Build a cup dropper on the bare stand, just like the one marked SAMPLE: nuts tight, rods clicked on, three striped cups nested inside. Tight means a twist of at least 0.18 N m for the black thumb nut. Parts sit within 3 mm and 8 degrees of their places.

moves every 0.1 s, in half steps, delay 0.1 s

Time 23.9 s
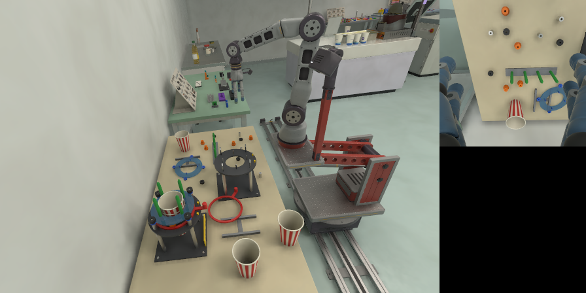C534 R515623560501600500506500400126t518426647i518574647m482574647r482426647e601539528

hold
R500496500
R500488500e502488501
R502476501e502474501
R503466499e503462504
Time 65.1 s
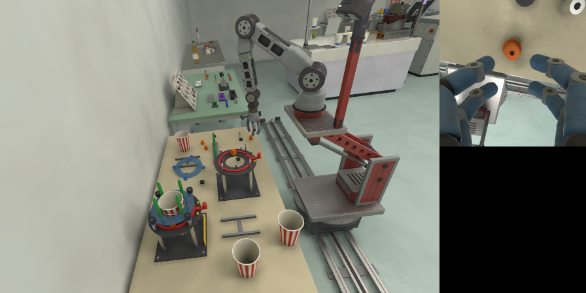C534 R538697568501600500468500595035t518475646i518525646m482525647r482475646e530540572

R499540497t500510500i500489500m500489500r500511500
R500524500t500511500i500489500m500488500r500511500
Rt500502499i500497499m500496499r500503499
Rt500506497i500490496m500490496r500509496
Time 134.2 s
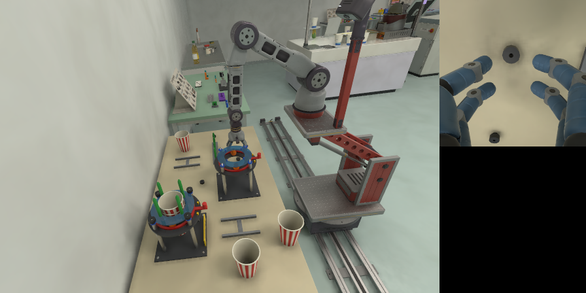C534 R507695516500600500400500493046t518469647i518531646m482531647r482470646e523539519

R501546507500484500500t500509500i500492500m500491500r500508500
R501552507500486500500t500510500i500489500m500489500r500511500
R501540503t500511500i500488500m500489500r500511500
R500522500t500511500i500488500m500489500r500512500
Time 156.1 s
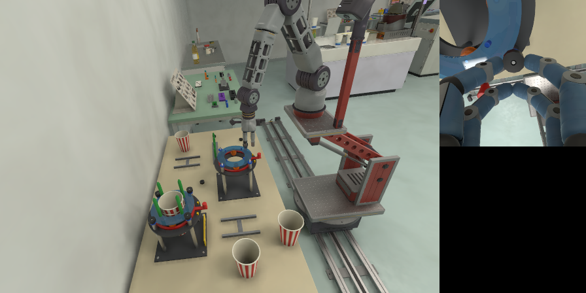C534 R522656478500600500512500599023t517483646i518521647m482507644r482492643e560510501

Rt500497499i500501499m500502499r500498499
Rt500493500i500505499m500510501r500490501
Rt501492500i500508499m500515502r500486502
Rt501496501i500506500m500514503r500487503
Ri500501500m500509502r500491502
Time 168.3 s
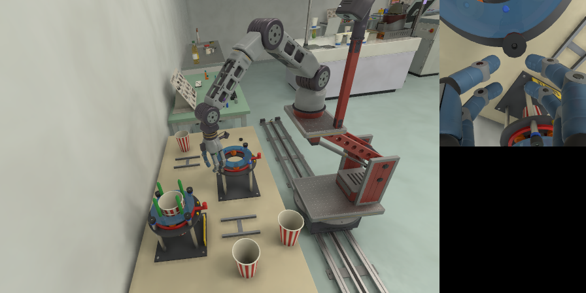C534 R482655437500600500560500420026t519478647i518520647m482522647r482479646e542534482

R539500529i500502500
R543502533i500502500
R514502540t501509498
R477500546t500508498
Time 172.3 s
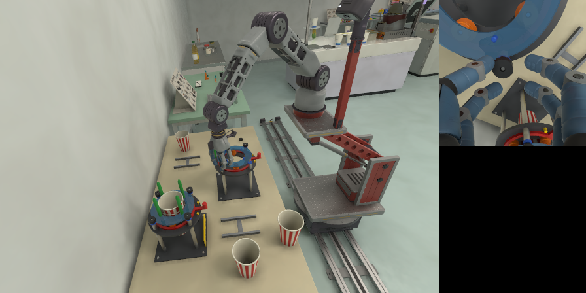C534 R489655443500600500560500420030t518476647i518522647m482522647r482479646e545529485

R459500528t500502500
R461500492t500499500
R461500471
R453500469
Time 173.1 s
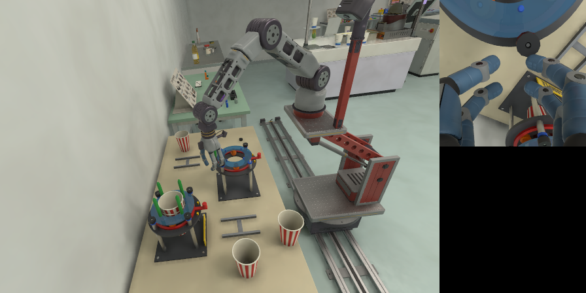C534 R477655443500600500560500420027t519478646i518521646m482522647r482479646e539535485

R502500497i500501500
R517500477
R535500458
R544500474i500501500
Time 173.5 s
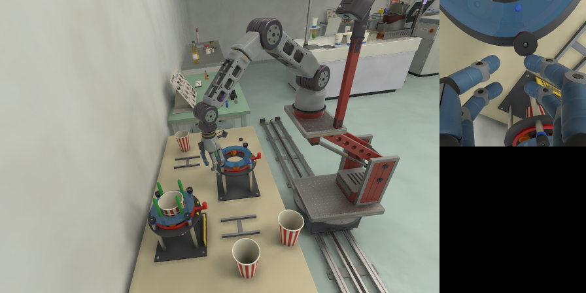C534 R479655440500600500560500420027t519478646i518521646m482522647r482479646e541535482

R539500508
R539500529
R543504533
R514504540t501509498
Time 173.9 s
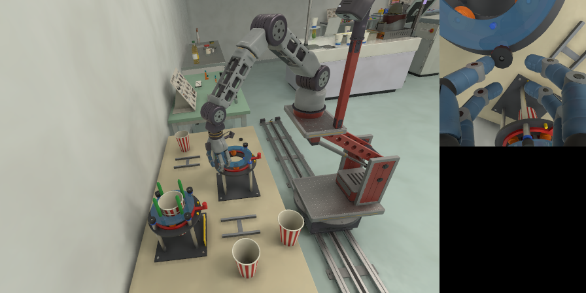C534 R487655441500600500560500420035t518471648i518522646m482522647r482479646e545529484

R476500548t500508499
R458500530t500502500
R460500494t500499500
R461500471t500498500
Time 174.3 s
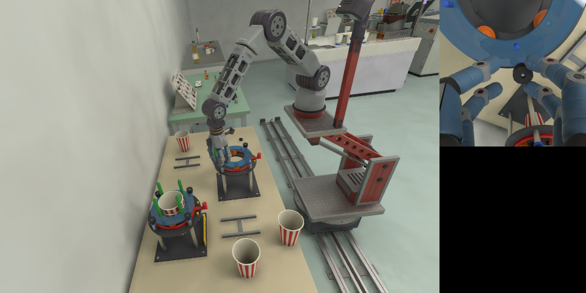C534 R484655448501600500560500420028t519480646i518524647m482522647r482479646e542530487

R455500466
R487504461i500489499
R523500451i500489498
R542498470i500496499
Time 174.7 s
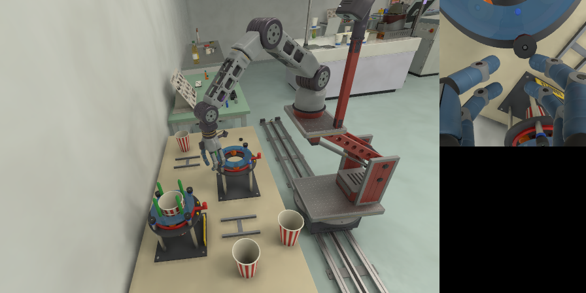C534 R479655440501600500560500420029t519478646i518523647m482522647r482479646e541535482

R540500506i500500499
R539502529i500502500
R542504535i500502501
R513504542t501509499
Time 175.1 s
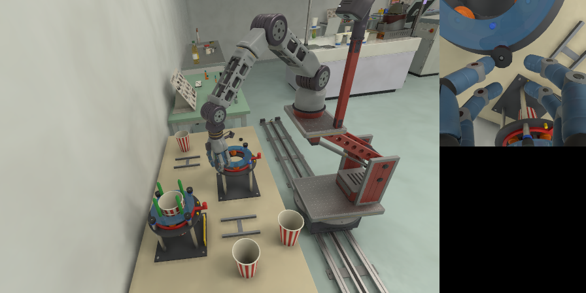C534 R487655441500600500560500420034t518472647i518521646m482522647r482479646e545529484

R477502549t501508499
R459502528t500502500
R461500492t500499500
R461500471
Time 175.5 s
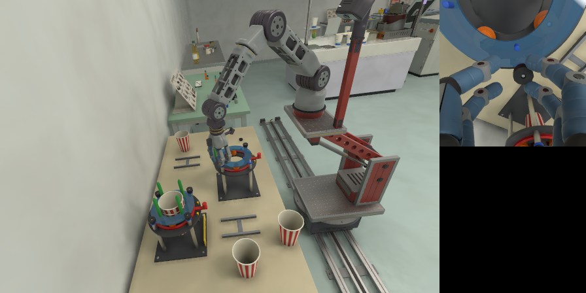C534 R484655448501600500560500420028t519480646i518524647m482522647r482479646e542531487

R457498467i500494499
R486500460t500499500i500488498
R523500451i500488497
R542500470i500497499
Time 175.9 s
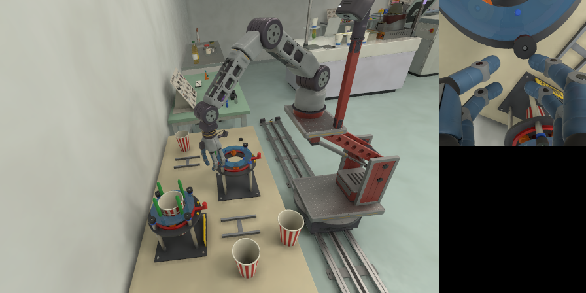C534 R479655440501600500560500420028t519478647i518522647m482522647r482479646e541535482

R540500506i500501500
R539500529
R542504535t501504500
R517508544t502507499
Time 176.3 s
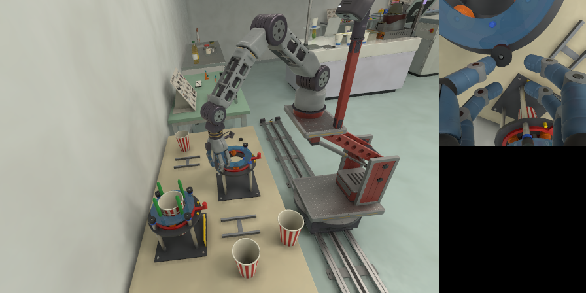C534 R487654441499600500561500420032t517474647i518521646m482522647r482479646e545529484

R479506550t501506499
R459500528t500501499
R463500493t500499500
R483500472
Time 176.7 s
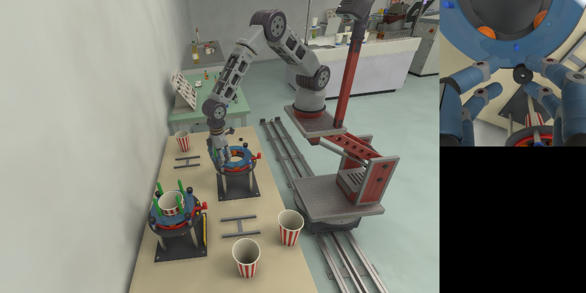C534 R484655448501600500560500420028t518479646i518523646m482522647r482479646e542530487

R494498465
R501502473i500496500
Ri500497500
Ri500499500
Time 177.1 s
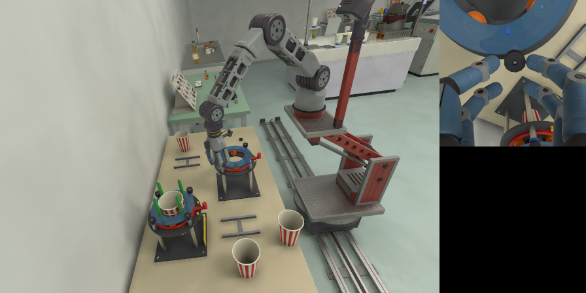C534 R484655443501600500560500420028t519478646i518522646m482522647r482479646e543532484

hold
Rt500501500i500499500m500498499
R500502500500508500500t500504500i500495500m500494499r500504500
R499506502500516500500t500508500i500492500m500491500r500507501
R499506502500514500500t500510500i500490500m500490500r500510500
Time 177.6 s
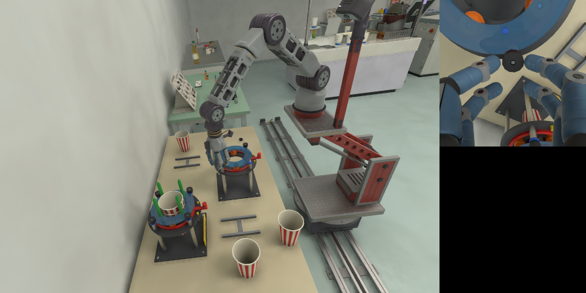C534 R484656443500600500557500418023t519481646i518519647m482519646r482480646e542532484

Rt500507497i500488495m500490496r500510496
R500502500t500516492i500474487m500479489r500521489
Rt500524486i500464478m500473482r500527482
Rm500478486r500522486
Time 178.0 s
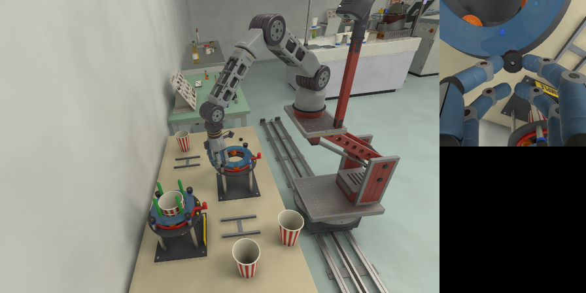C534 R483656443500600500553500415018t518483646i518517646m482505642r482494642e542532484

Rt500527487i500462479m500477486r500523487
Rr500523487
hold
R500500500500504500500
R499500502500516500500
R498500503500530500500
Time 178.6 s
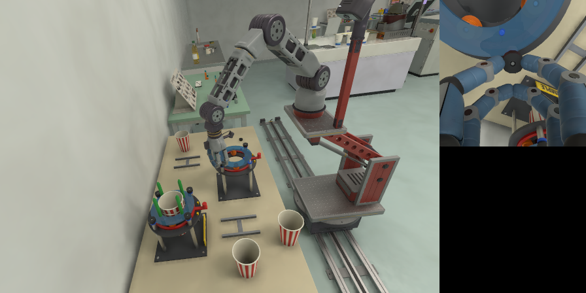C534 R483656443500600500550500413018t518484646i518517646m482505641r482495641e542532484

R497500505500538500500
R497500505500538500500
R498500503499526502500
R499500502499512502500
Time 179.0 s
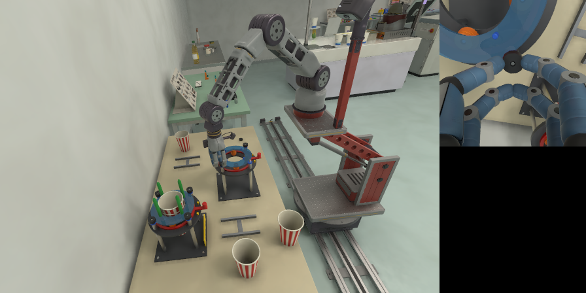C534 R483656444500600500528500404018t518484646i518517646m482505641r482495641e542532485

R499500502500504500500
hold
hold
R498500503500520500500
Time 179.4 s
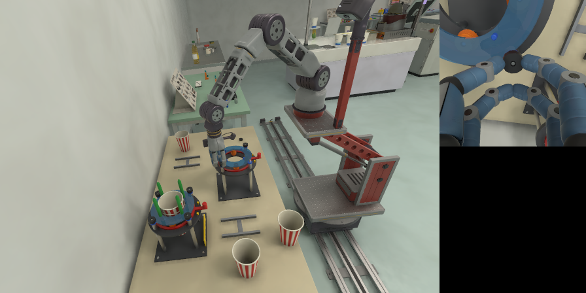C534 R483656444500600500527500404018t518484646i518517646m482505641r482495641e542531485

R497500505500542500500
R498500508500552500500
R498500508500550500500
R499500506500532500500
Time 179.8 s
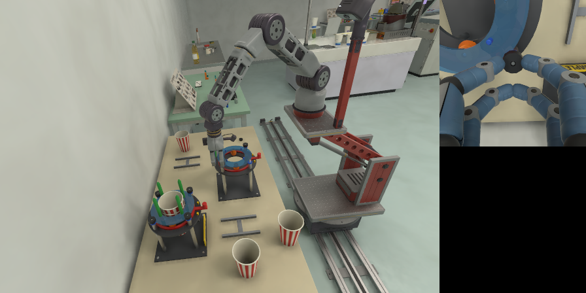C534 R483656446500600500496500400018t517484646i518518646m482505641r482495641e542531486

Ri499461478
Ri499461478
Ri499461478
R497500501500504500500i498461478
R499500502500514500500i498461478
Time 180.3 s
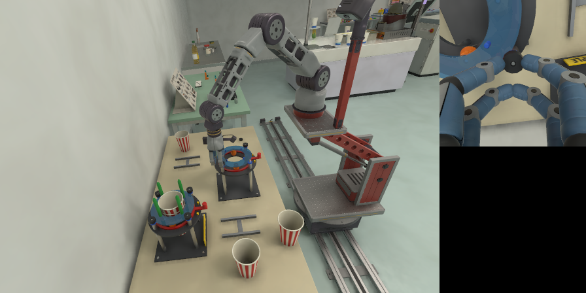C534 R483656446500600500491500400018t517484646i518518646m482505641r482495641e542531486

R500500504500526500500i498461478
R499500506500532500500i498461478
R499500506500532500500i498461478
R500500504499522502500i498461478
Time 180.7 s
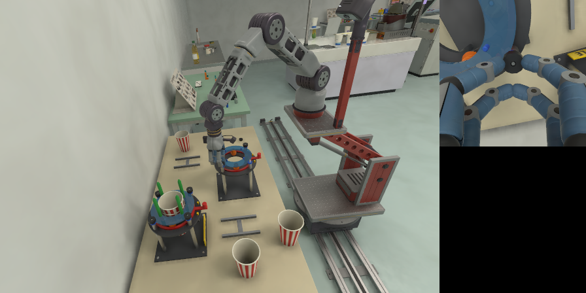C534 R483656446500600500474500403018t517484646i518518646m482505641r482495641e542531486

Ri498461478
Ri498461478
Ri498461478
Rt501520491i498469485m500482490r500518490
R497500501t501507497i499489496m500493497r500506497
R497498501t500499500i500500501m500500501r500500501
Ri500501500m500501500r500499500
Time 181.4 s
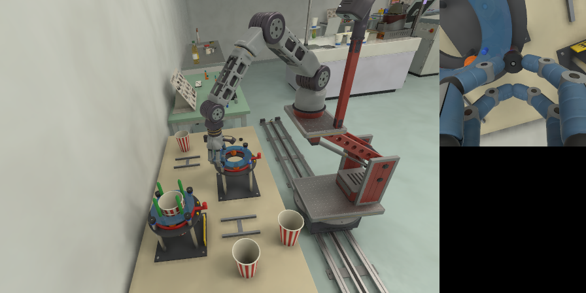C534 R483656447500600500468500405020t517483646i518519647m482505642r482494642e542530486

hold
Rt500499500i500500499m500500499r500500499
Rt500497499i500501499m500502499r500498499
Rt501493500i500505500m500510502r500490502
Ri500506499m500513503r500487503
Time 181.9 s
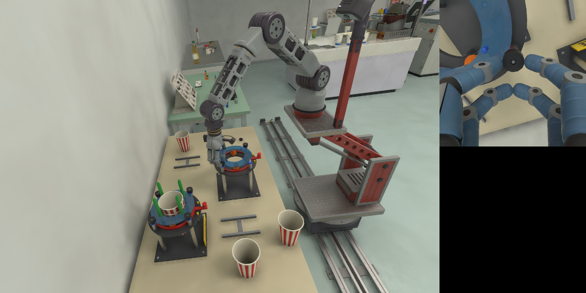C534 R483656447499600500468500405026t517480646i518522647m482508642r482492642e542530487

Rt501497501i500504500m500513504r500487504
Ri500501500m500509503
R500496500t500499500m500507501r500494501
R503478504t500495500i500503500m500508501r500492501
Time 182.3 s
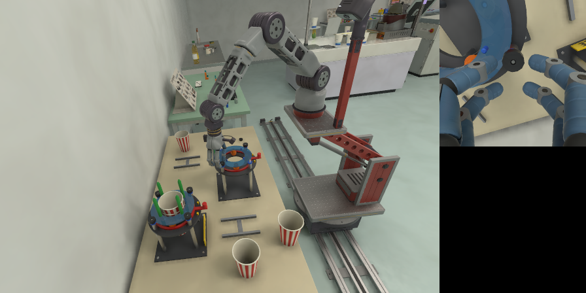C534 R483656447499600500468500405035t518475647i518526647m482522646r482478646e542530487

R503458515t500494500i500505500m500508500r500492501
R512460557
R522476601m500503500r500497500
R528490627
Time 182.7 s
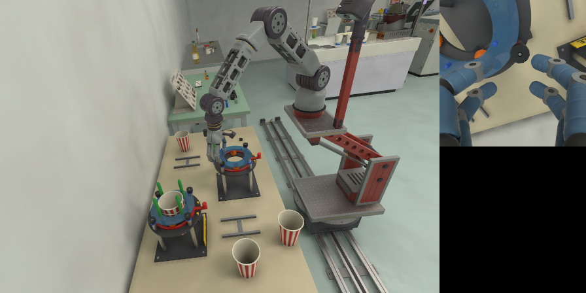C534 R485649455499600500468500405045t518470647i518530647m482530646r482470647e546522494

R528498630501500498500
R528504630
R529508628
R529524626
